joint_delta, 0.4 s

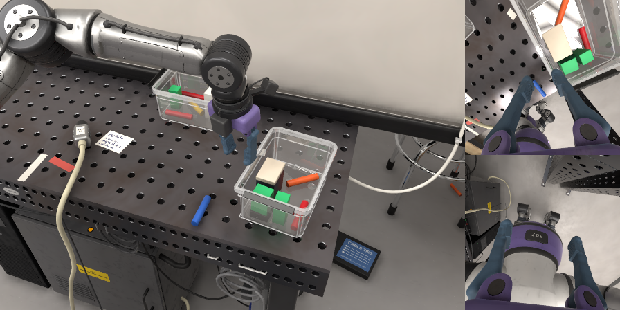R joints 121 10 -75 100 -56 102 -83, 308 9 1079, 0 0 -100, 0 -100 0, 100. L joints -35 134 19 66 124 -80 -114, 532 562 991, 7 13 -99, 94 -34 2, 34. Torso joints 99. Camera 715 -10 1540, -24 69 -68, 95 33 0

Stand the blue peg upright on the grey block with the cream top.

R500500500500500500500500 L571473472589528475665500
